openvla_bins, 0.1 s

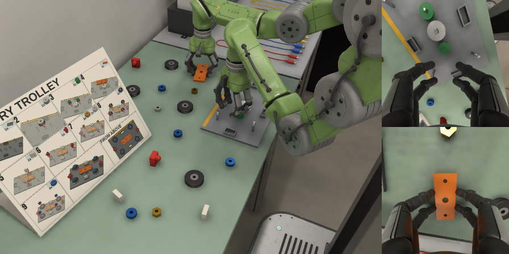R 40 -212 1332, -1 72 69, -99 -12 12, 38, tips 18 -27 146, 18 27 146, -18 27 146, -18 -27 146. L 125 -61 1091, 0 71 70, 59 57 -58, 40, tips 18 27 147, 18 -28 147, -18 -24 146, -18 24 146. Base. Camera 785, 0 -72 -69

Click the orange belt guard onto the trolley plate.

128 128 128 128 128 128 46 128 128 128 128 128 128 128 128 128 128 128 128 112 138 117 128 127 127 82 128 130 128 128 126 128 128 126 128 128 130 128 128 128 128
